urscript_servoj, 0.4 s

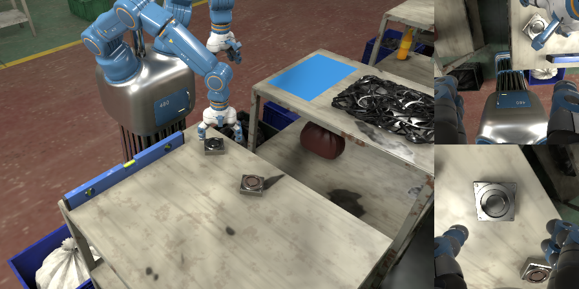R joints -9 53 0 83 -25 50 -22, 556 -90 86, 2 1 -100, 67 74 2, 96, tips 0 -60 116, 15 59 117, -15 59 117. L joints -33 30 -8 96 -15 65 123, 447 20 266, 0 0 -100, 0 -100 0, 115, tips 0 72 116, 15 -71 117, -15 -71 117. Torso joints 430. Camera 1216 -756 832, -54 54 -64, 70 71 0
servoj([-0.1537, 0.9169, -0.0026, 1.4419, -0.4422, 0.8682, -0.3834]) # right
rq_move(42) # right
set_thumb([0.000, -0.060, 0.116]) # right
set_index([0.015, 0.059, 0.117]) # right
set_middle([-0.015, 0.059, 0.117]) # right
servoj([-0.5767, 0.5159, -0.1457, 1.6693, -0.2692, 1.1288, 2.1490]) # left
rq_move(0) # left
set_thumb([0.000, 0.072, 0.116]) # left
set_index([0.015, -0.071, 0.117]) # left
set_middle([-0.015, -0.071, 0.117]) # left
set_torso([0.430])

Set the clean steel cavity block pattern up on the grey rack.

servoj([-0.1772, 0.8478, -0.0220, 1.5889, -0.4528, 0.7968, -0.3246]) # right
set_index([0.015, 0.058, 0.117]) # right
set_middle([-0.015, 0.058, 0.117]) # right
